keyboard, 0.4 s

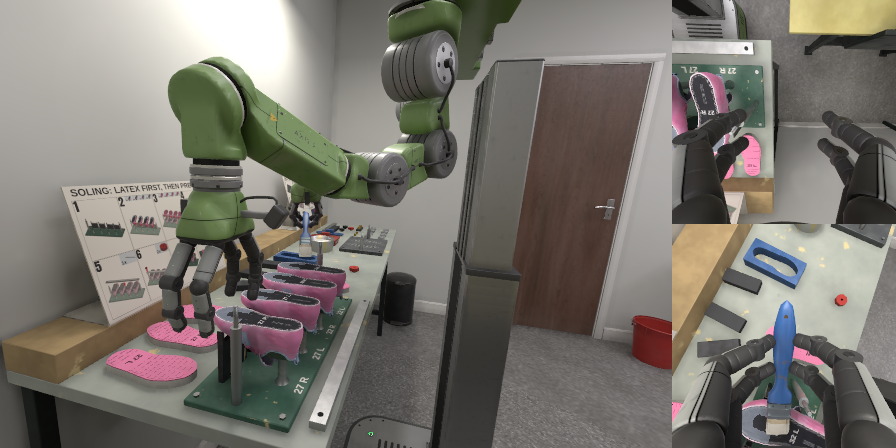R -89 181 994, -1 88 47, 98 -7 16, 17, tips 18 -16 146, 18 17 146, -18 12 146, -18 -18 145. L -142 184 375, 0 100 0, -25 0 -97, 84, tips 18 50 146, 18 -50 146, -18 -51 146, -18 50 146. Base. Camera 1219, 1 18 98, 100 -5 0

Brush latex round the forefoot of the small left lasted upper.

R> a32 r5 s87 x15 L> a1
